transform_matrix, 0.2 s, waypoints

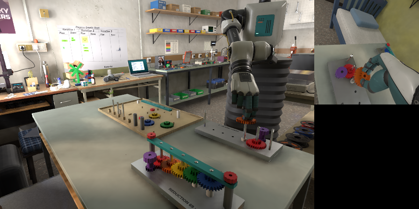R 673 -123 937, 0 0 -100, 99 14 0, 17, tips 15 32 124, 23 64 125, 7 64 125, -10 43 56, -22 42 51. Base. Camera 1315 -216 1160, -90 -31 -30, -31 95 -3
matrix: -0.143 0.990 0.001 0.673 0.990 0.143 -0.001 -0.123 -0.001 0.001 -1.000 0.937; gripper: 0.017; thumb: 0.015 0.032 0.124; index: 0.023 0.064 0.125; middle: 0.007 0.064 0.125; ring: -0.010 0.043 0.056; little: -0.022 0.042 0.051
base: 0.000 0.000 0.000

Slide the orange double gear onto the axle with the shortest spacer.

matrix: -0.143 0.990 0.002 0.674 0.990 0.143 -0.001 -0.123 -0.001 0.002 -1.000 0.934; gripper: 0.002; thumb: 0.016 0.046 0.120; index: 0.022 0.057 0.123; middle: 0.007 0.057 0.123
